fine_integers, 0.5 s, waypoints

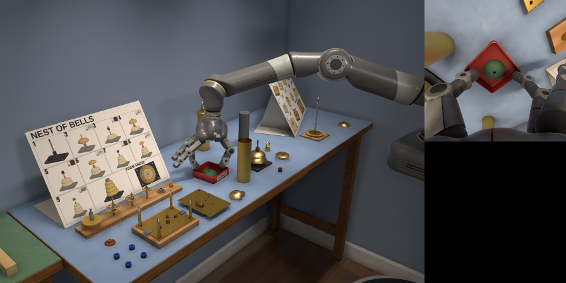R 634 509 50, 3 5 -100, 53 85 6, 71, tips 0 -48 173, 30 124 157, 0 47 176, -30 124 157. Camera -373 1380 701, 69 -61 -39, -66 -75 0
63444,50883,5019,8562,30062,868,7119,0,-4780,17307,3034,12416,15703,0,4669,17639,-3034,12405,15730

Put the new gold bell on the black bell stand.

63495,50881,7193,8522,30147,671,8577,0,-5541,17568,3034,12443,15672,0,5372,17822,-3034,12427,15746
